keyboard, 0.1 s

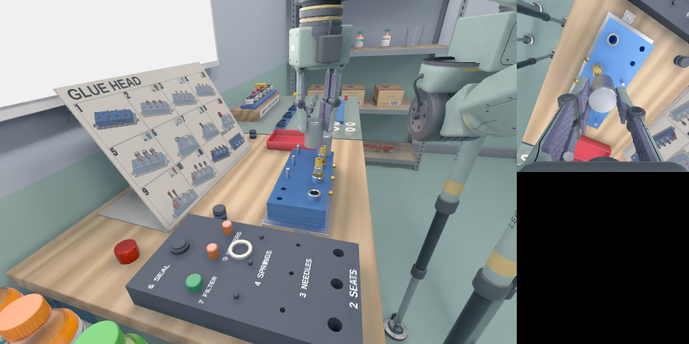R 95 138 434, 0 100 0, -98 0 -18, 32. Base. Camera 277, -3 48 88, 100 6 0

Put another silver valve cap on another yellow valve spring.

> d3 f13 s1 q2 x9
